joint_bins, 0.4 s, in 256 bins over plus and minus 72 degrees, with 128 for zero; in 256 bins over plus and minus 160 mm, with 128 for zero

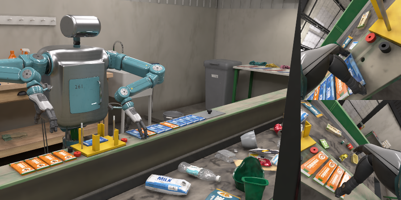R joints 69 90 -65 126 -119 61 -138, 432 -407 154, 2 -9 -100, 100 0 2, 96, tips 15 -26 114, 21 120 115, 4 120 116. L joints 84 29 -109 119 31 -85 100, 435 99 12, 2 9 -100, -100 0 -2, 96, tips 15 23 117, 21 -110 122, 4 -110 124. Torso joints 355. Base. Camera 1644 -1040 593, -68 70 -23, 71 70 3

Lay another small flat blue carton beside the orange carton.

128 128 128 128 128 128 128 255 128 128 128 128 128 128 128 128 128 132 129 128 131 132 127 128 255 127 134 124 128 117 121 128 119 122 128 128 128 128
